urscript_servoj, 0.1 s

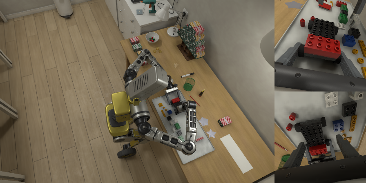R joints 97 42 -88 112 -74 77 -29, 390 -75 97, -5 33 -94, -99 -15 0, 76. L joints 73 53 -95 116 116 -22 130, 399 19 22, 13 -88 -46, -99 -14 -1, 89. Torso joints 229. Base. Camera -115 -569 1454, 14 46 -88, 97 -24 2
servoj([1.6876, 0.7350, -1.5390, 1.9489, -1.2845, 1.3393, -0.5135]) # right
rq_move(79) # right
servoj([1.2725, 0.9237, -1.6575, 2.0168, 2.0217, -0.3800, 2.2763]) # left
rq_move(48) # left
set_torso([0.229])
set_base([0.000, 0.000, 0.0000])

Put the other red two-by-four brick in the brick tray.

servoj([1.6822, 0.5666, -1.5532, 1.8674, -1.3164, 1.2906, -0.4328]) # right
servoj([1.2637, 0.9230, -1.6555, 2.0134, 2.0242, -0.3780, 2.2672]) # left
rq_move(71) # left
set_torso([0.232])
